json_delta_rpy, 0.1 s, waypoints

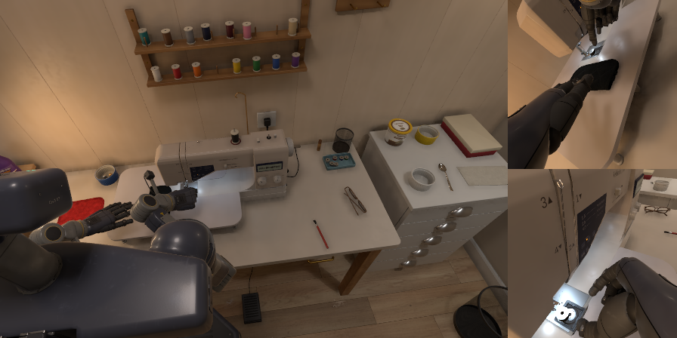R 474 -127 863, 57 11 -82, 17 -99 -1, 22, tips 15 20 125, 15 71 125, 6 44 74, -10 40 66, -22 39 60. L 364 124 842, 15 -7 -99, -70 70 -15, 29, tips 56 -104 74, 27 -144 97, 4 -153 101, -18 -145 98, -40 -123 85. Base. Camera -173 -343 1749, 64 -5 -77, -12 -99 -4

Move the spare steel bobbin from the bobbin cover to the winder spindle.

{"right": {"position": {"x": 8.6, "y": 7.4, "z": -7.8}, "rotation": {"roll": 0.7, "pitch": -2.2, "yaw": 0.7}, "grip": 0.17, "thumb": {"thumb_x": 0.4, "thumb_y": 4.2, "thumb_z": -0.5}, "index": {"index_x": 0.4, "index_y": -3.4, "index_z": -0.5}, "middle": {"middle_x": 0.0, "middle_y": 0.0, "middle_z": -0.9}, "ring": {"ring_x": 1.0, "ring_y": 0.0, "ring_z": 0.1}, "little": {"little_x": 0.3, "little_y": 0.0, "little_z": 0.1}}, "left": {"position": {"x": -0.1, "y": 0.1, "z": 0.1}, "rotation": {"roll": 0.2, "pitch": 0.1, "yaw": 0.5}, "grip": 0.30, "thumb": {"thumb_x": 0.2, "thumb_y": 0.4, "thumb_z": 0.9}, "index": {"index_x": 0.2, "index_y": 0.5, "index_z": 0.7}, "middle": {"middle_x": 0.0, "middle_y": 0.0, "middle_z": -0.1}, "ring": {"ring_x": -0.1, "ring_y": 0.3, "ring_z": 0.4}, "little": {"little_x": -0.1, "little_y": 0.7, "little_z": 1.1}}, "base": {"forward": 0.2, "left": 0.2, "turn_left": 0.0}}
